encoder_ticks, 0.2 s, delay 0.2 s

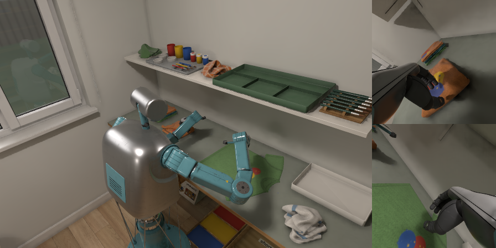R joints 50 65 -29 120 59 -65 24, 544 -294 953, 20 7 -98, 93 31 21, 33, tips 15 23 124, 21 70 125, 4 71 125. L joints 51 -13 -9 77 -60 -115 74, 574 244 854, 1 21 -98, -6 -98 -21, 33, tips 15 -23 125, 21 -71 126, 4 -71 125. Torso joints 227. Base. Camera -460 -955 1875, 56 64 -52, 71 -69 -9
2618,2785,1724,3410,2725,1307,2324,33,15,23,124,21,70,125,4,71,125,2629,1896,1941,2925,1369,737,2885,33,15,-23,125,21,-71,126,4,-71,125,227,0,0,2048

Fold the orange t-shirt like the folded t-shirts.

2617,2786,1724,3410,2725,1308,2324,33,15,23,124,21,70,126,4,71,125,2617,1916,1927,2907,1417,742,2929,38,15,-20,125,21,-73,125,4,-74,125,227,0,0,2048
